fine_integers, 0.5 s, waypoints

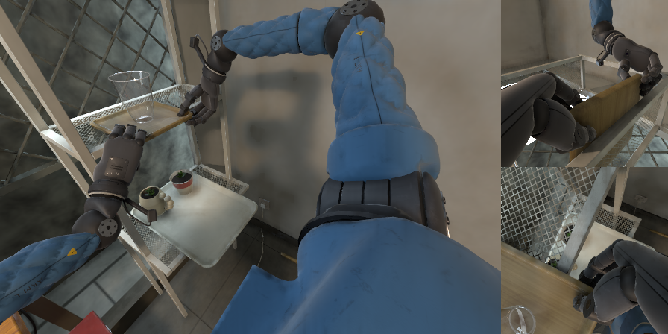R 565 -446 1146, 37 79 -49, 13 -57 -81, 4, tips 17 36 122, 25 59 124, 6 54 124, -13 51 121. L 563 -284 1143, 77 -62 -10, 23 43 -88, 3, tips 18 -38 123, 25 -62 125, 6 -53 124, -13 -53 121. Camera 98 -76 1396, 42 -66 -62, -85 -53 0
56481,-44556,114567,-21180,746,-4873,366,1737,3641,12243,2463,5947,12424,560,5369,12371,-1296,5139,12083,56341,-28384,114329,-3688,18196,-12879,261,1790,-3846,12348,2487,-6209,12453,560,-5304,12364,-1309,-5294,12107

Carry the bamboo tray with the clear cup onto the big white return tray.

55927,-44634,115639,-21223,736,-4930,0,1886,5586,11513,2370,4322,11853,560,4585,12085,-1275,5209,12069,55757,-28361,115507,-3667,18199,-12854,0,1957,-6325,11201,2392,-4717,11891,560,-4819,12108,-1317,-4883,11929
